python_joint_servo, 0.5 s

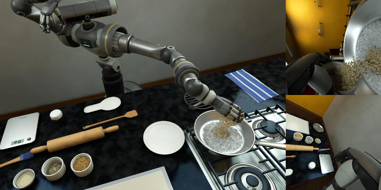R joints 149 9 -66 95 -82 114 -91, 426 72 460, 0 0 -100, 100 0 0, 81, tips 13 -10 103, 18 89 104, 3 89 105, -11 90 102, -24 88 86. L joints -39 82 62 60 23 -59 19, 334 908 157, -50 57 -65, -62 -76 -20, 81, tips 14 13 102, 18 -83 104, 4 -81 106, -10 -77 103, -23 -73 92. Torso joints 206. Camera 1026 904 809, -64 -41 -65, -49 87 -6
right.servo_j([2.606, 0.154, -1.151, 1.654, -1.438, 1.993, -1.595])
right.gripper.move(0.081)
right.move_thumb(0.013, -0.010, 0.103)
right.move_index(0.018, 0.089, 0.104)
right.move_middle(0.003, 0.089, 0.105)
right.move_ring(-0.011, 0.090, 0.102)
right.move_little(-0.024, 0.088, 0.086)
left.servo_j([-0.677, 1.425, 1.075, 1.048, 0.400, -1.028, 0.324])
left.gripper.move(0.081)
left.move_thumb(0.014, 0.013, 0.102)
left.move_index(0.018, -0.083, 0.104)
left.move_middle(0.004, -0.081, 0.106)
left.move_ring(-0.010, -0.077, 0.103)
left.move_little(-0.023, -0.073, 0.092)
torso.move(0.206)

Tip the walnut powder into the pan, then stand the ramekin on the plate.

right.servo_j([2.606, 0.155, -1.151, 1.655, -1.438, 1.993, -1.594])
left.servo_j([-0.732, 1.471, 1.011, 1.089, 0.238, -1.087, 0.290])
left.gripper.move(0.067)
left.move_thumb(0.010, -0.010, 0.105)
left.move_index(0.017, -0.057, 0.105)
left.move_middle(0.004, -0.057, 0.103)
left.move_ring(-0.010, -0.075, 0.103)
